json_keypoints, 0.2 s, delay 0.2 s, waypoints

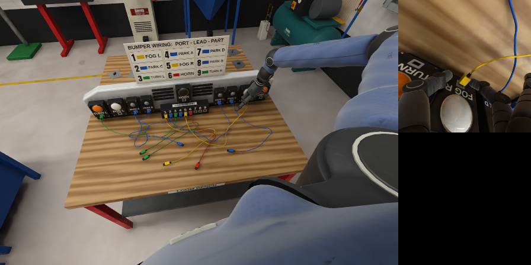R 713 -779 938, 24 -1 -97, -11 99 -3, 91, tips 0 -39 178, 15 126 155, -15 21 178. Base. Head -30 53. Camera 118 -48 1752, 52 -30 -80, -51 -86 0
{"arm": {"points": [683.7, -778.0, 1054.3, 718.9, -833.8, 939.8, 706.8, -723.9, 936.0], "thumb": [0.0, -39.3, 178.2], "index": [15.2, 126.4, 155.1], "middle": [-15.2, 21.5, 177.5]}, "base": [0.0, 0.0, 0.000], "head": [-0.532, 0.918]}

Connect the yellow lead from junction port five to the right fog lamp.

{"arm": {"points": [673.3, -772.6, 1055.7, 711.9, -838.6, 942.3, 688.3, -709.5, 935.3], "thumb": [0.0, -61.5, 179.6], "index": [15.2, 125.4, 156.2], "middle": [-15.2, 22.1, 177.9]}}
